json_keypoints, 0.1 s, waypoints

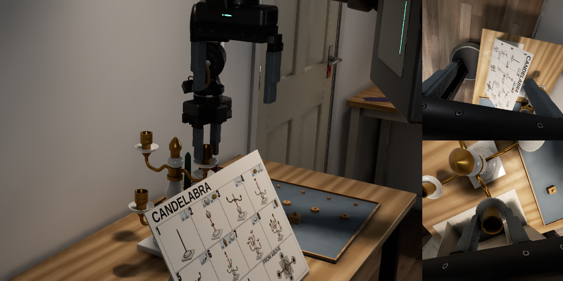R 484 -127 1063, 0 0 -100, -64 -77 0, 40. L 419 294 1307, 0 0 -100, 87 -50 0, 110. Camera 399 1166 1507, 5 -95 -31, -100 -7 3
{"right": {"points": [483.6, -126.6, 1183.0, 502.7, -104.0, 1063.0, 464.4, -149.6, 1063.1]}, "left": {"points": [419.7, 294.0, 1427.4, 475.7, 262.2, 1307.1, 362.9, 326.8, 1307.7]}}

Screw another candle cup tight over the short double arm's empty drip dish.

{"right": {"points": [483.4, -126.3, 1183.4, 494.7, -99.1, 1063.3, 471.9, -154.2, 1063.5]}, "left": {"points": [419.6, 293.9, 1428.0, 475.6, 262.1, 1307.7, 362.8, 326.7, 1308.3]}}
